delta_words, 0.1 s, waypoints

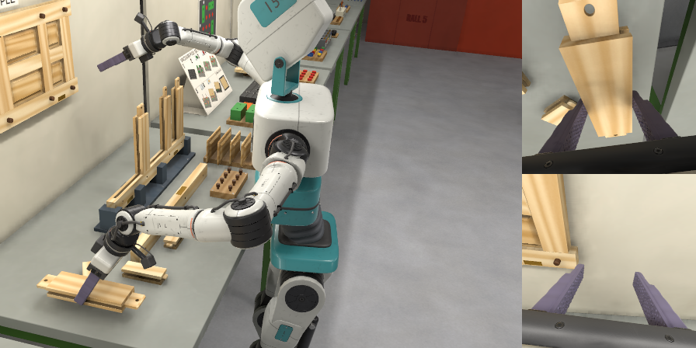R -481 518 1808, -83 50 26, 30 0 95, 82. L -373 878 1076, -48 87 12, -24 0 -97, 70. Base. Camera 939, 3 45 89, 100 -6 0

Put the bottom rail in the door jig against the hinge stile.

R away 1 tipaway 0 L up 4 tipaway 0 close 10 B500500500
